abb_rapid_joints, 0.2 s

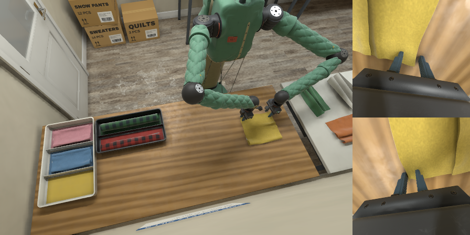R joints 97 26 -124 119 -106 61 7, 600 -16 14, 8 0 -100, 100 0 8, 23. L joints 71 53 -93 124 65 -80 -17, 606 193 14, 7 0 -100, -100 0 -7, 41. Torso joints 687. Base. Camera 1063 -653 1272, -42 10 -90, 23 97 1
T_ROB_R: MoveAbsJ [97.0,25.7,-123.5,119.2,-105.7,61.0,7.3], vmax, fine, tool0;
T_ROB_R: g_MoveTo 22.9;
T_ROB_L: MoveAbsJ [70.5,52.8,-93.3,123.8,65.0,-79.9,-16.6], vmax, fine, tool0;
T_ROB_L: g_MoveTo 41.1;
Set_torso [687.3];
Set_base [0.0,0.0,0.0];

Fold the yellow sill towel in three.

T_ROB_R: MoveAbsJ [97.0,25.7,-123.6,119.0,-106.9,60.9,7.8], vmax, fine, tool0;
T_ROB_R: g_MoveTo 21.2;
T_ROB_L: MoveAbsJ [70.4,52.7,-93.3,123.6,63.7,-79.5,-16.1], vmax, fine, tool0;
T_ROB_L: g_MoveTo 24.4;
